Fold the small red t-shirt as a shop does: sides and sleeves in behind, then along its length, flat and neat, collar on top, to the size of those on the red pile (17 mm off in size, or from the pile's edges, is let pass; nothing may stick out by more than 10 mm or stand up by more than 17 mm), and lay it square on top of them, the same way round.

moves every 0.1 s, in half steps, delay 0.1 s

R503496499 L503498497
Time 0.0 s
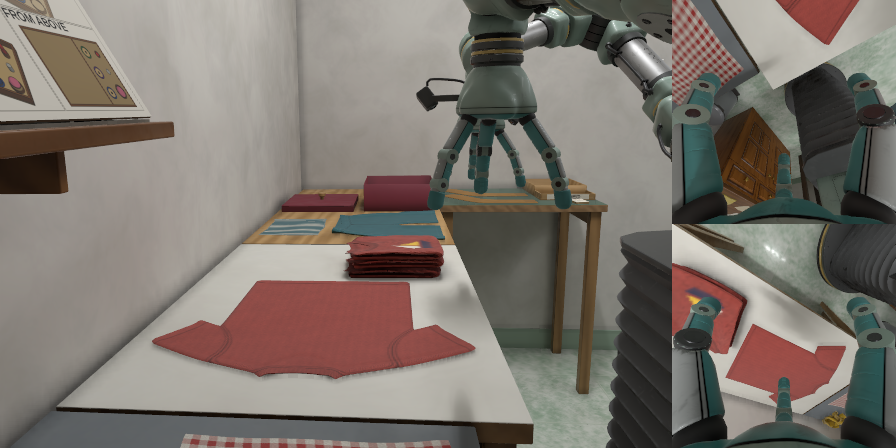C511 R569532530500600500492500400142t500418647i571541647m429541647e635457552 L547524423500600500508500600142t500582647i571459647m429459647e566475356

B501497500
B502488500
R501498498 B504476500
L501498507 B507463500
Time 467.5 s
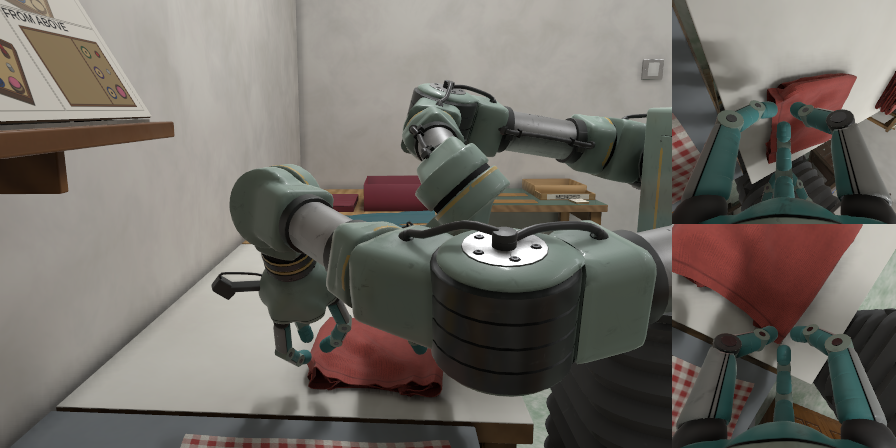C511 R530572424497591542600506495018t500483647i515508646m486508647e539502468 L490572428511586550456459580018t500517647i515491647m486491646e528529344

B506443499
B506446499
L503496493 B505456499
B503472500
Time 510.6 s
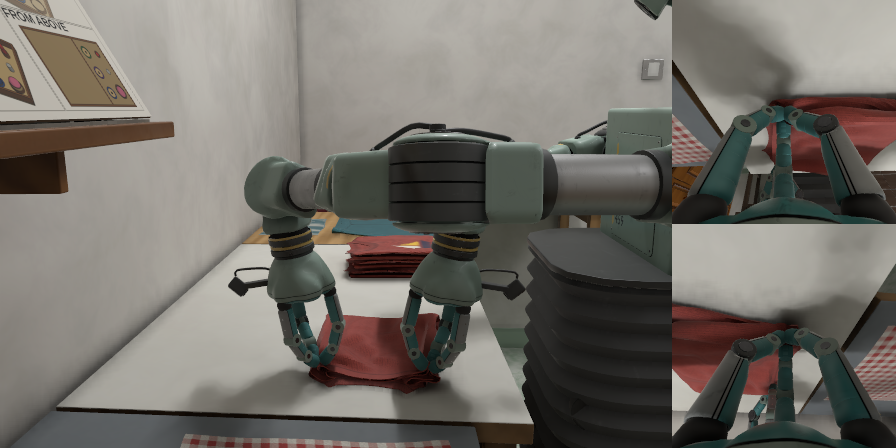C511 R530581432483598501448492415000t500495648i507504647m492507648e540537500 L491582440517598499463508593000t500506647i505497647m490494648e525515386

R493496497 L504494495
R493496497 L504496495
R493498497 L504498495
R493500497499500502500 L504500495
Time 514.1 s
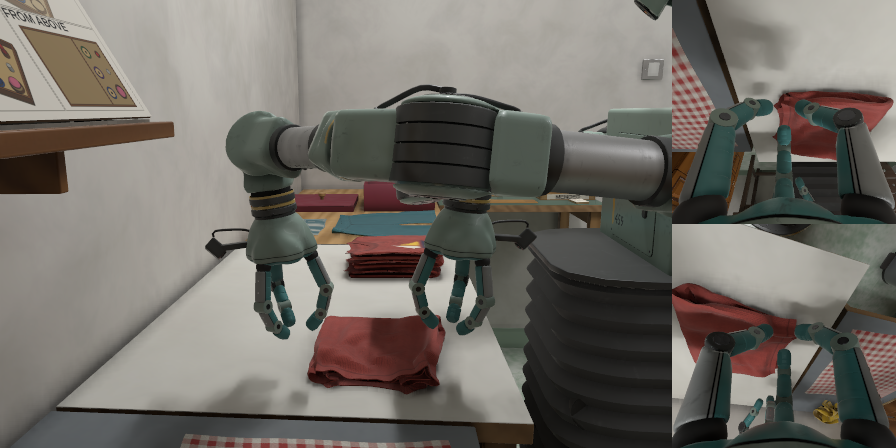C511 R537567433489599500463496407030t500477647i520512647m480512647e538526500 L484568434513599499460507591030t500523647i520489647m480489647e526506385

R541484521501484494500 L476480470
R538488519501486494500 L479482473500496504500
R532490516500488496500 L482486477
R524494511 L489490486
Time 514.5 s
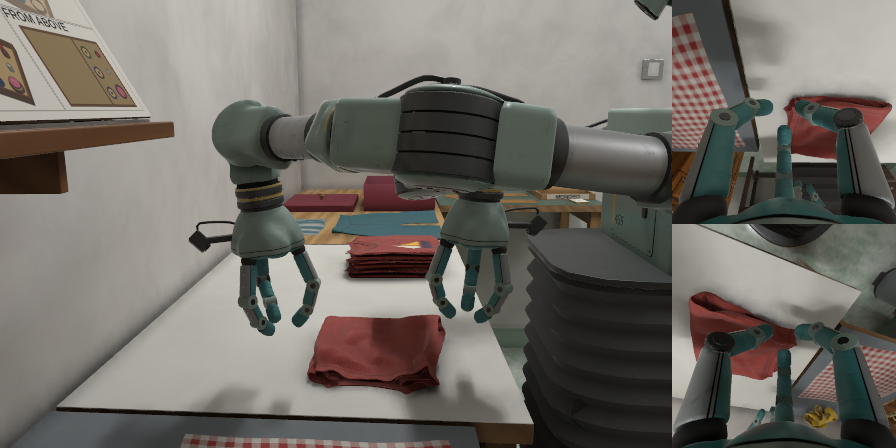C511 R544564436492600500472498404030t500477647i520512647m480512647e538525502 L479564429511599499458505591030t500523647i520489647m480489647e526504383

R515496507501496498500
hold
L502496501
hold
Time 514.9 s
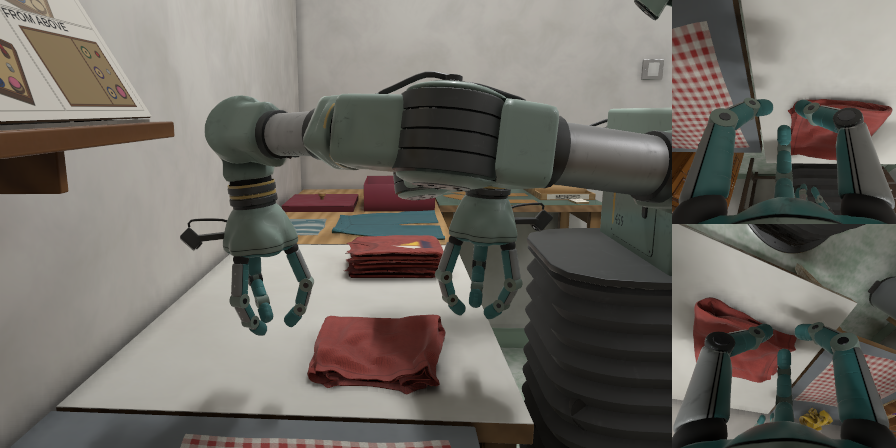C511 R546564437493600500474499403030t500477647i520512647m480512647e538525502 L478564428511599499457505590030t500523647i520489647m480489647e526504383

hold
B499500500
B491499501
B476498503
B459497505
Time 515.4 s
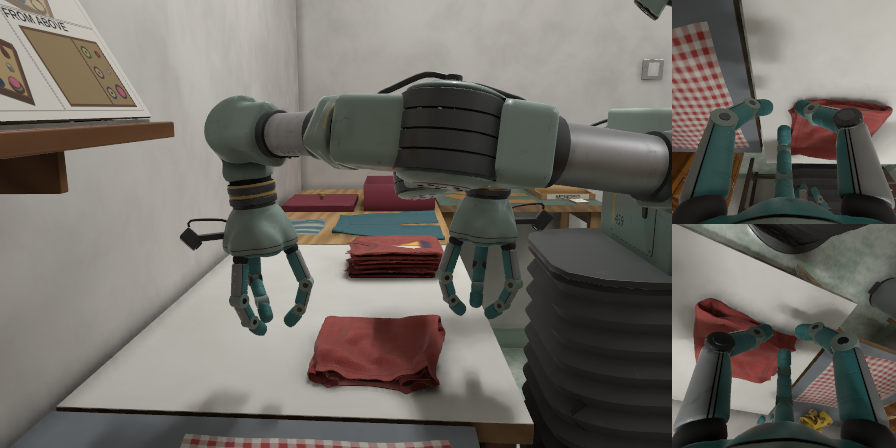C511 R547564437494600501474499403030t500477647i519512647m480512647e541525502 L478564427511599499457505590030t500523647i520489647m480489647e530504383

B448497506
B445497507
B451497506
B464497505
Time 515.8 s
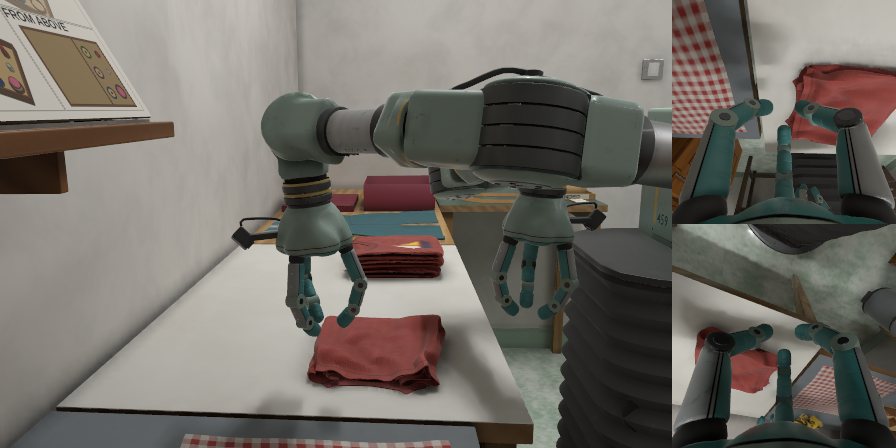C511 R570563434493600500476499403030t500477647i520512647m480512647e561524499 L501562423510600500456505590030t500523647i520489647m480489647e552503379

B481498502
hold
hold
hold
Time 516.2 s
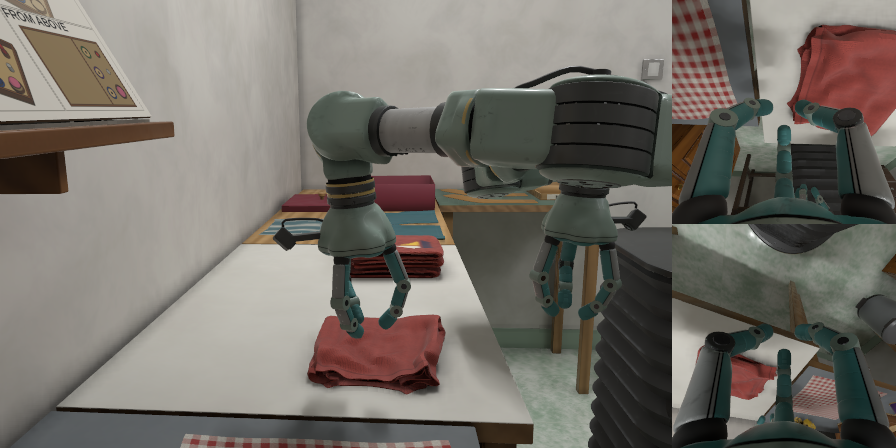C511 R575564434494600500477499403030t500477647i520512647m480512647e565525499 L507564423511599499455505589030t500523647i520489647m480489647e557504381

hold
hold
hold
hold
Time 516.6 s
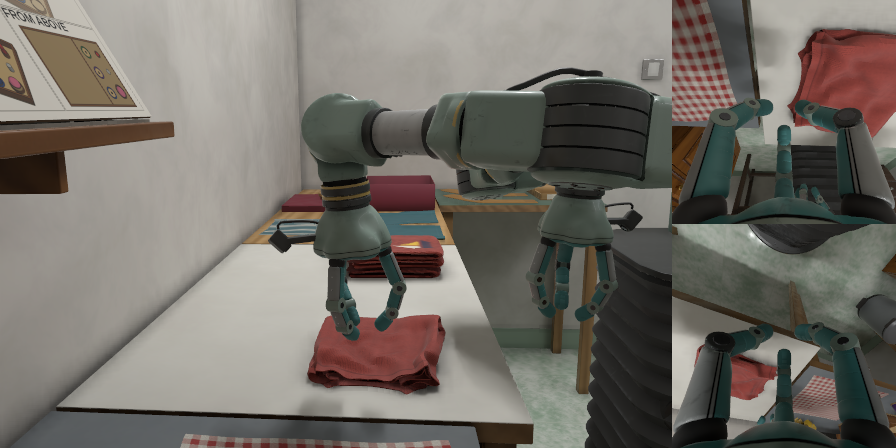C511 R576563433493600500477499403030t500477647i520512647m480512647e565525498 L507563422510599500455505589030t500523647i520489647m480489647e557504379

hold
hold
hold
hold
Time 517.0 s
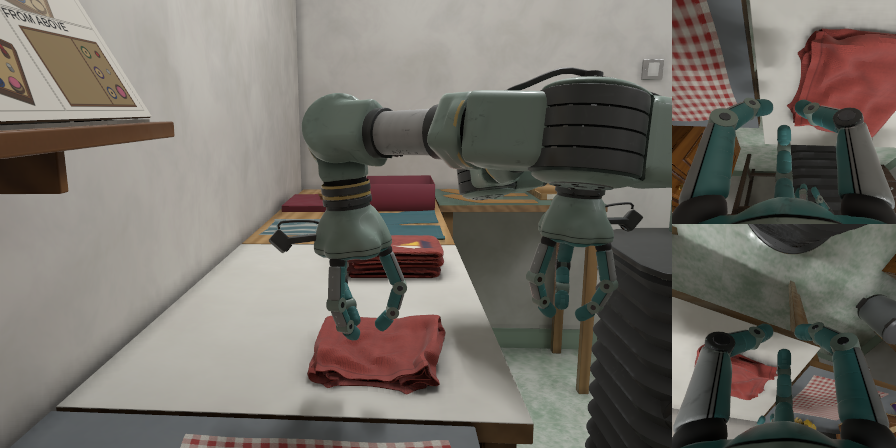C511 R575564434494600500477499403030t500477647i520512647m480512647e565525498 L507564422511599499455505589030t500523647i520489647m480489647e557504379

R493498506t500494500i506503500m494503500 L506494496t500506500i506497500m494496500
R484498511t500485500i513507500m487507500 L509494491499498502500t500515500i513492500m487492500
R474498515t500478500i520511500m480511500 L511494485
R469498517501500498500t500474500i523513500m477513500 L513492482499496502500
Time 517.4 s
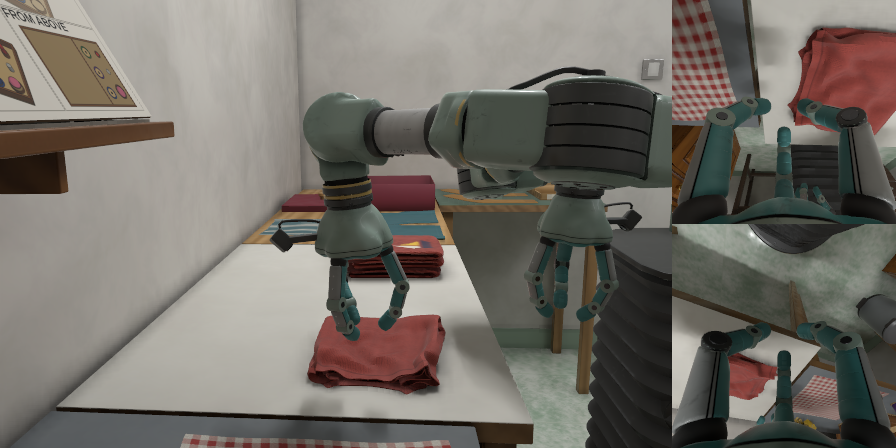C511 R574564434494600500477499403048t500467647i527516647m473516647e565524500 L507563422510599499455505589048t500533647i527484647m473484647e557503378

R463496519t500474500i524514500m476514500 L514490478
R459496519t500477500i523513500m477513500 L515488476499496502500
R453496521498498499500t500484499i516509499m484509499 L517488472501496503500
R451498522t500491499 L517488471501494503500
